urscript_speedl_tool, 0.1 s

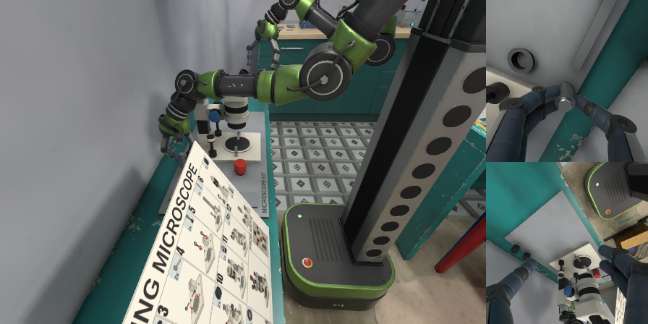R 65 258 958, -18 94 -28, 84 0 -54, 86, tips 0 -51 145, 12 51 147, -12 53 146. L -209 447 606, 0 100 0, -96 0 -30, 18, tips 0 17 145, 12 -18 146, -12 -17 146. Base. Camera 1279, -1 62 79, 100 2 0

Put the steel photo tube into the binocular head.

speedl(in_tool([-0.030, 0.012, 0.008, -0.05, -0.08, -0.07]), a=5) # right
rq_move(93) # right
set_thumb([0.000, 0.038, 0.000]) # right
set_index([0.000, -0.014, 0.000]) # right
set_middle([0.000, -0.010, -0.002]) # right
speedl(in_tool([0.001, 0.000, -0.028, 0.00, 0.00, 0.00]), a=5) # left
rq_move(250) # left
set_thumb([0.000, 0.000, 0.000]) # left
set_index([0.000, 0.013, 0.000]) # left
set_middle([0.000, 0.014, -0.001]) # left
set_base([0.000, 0.000, 0.00])
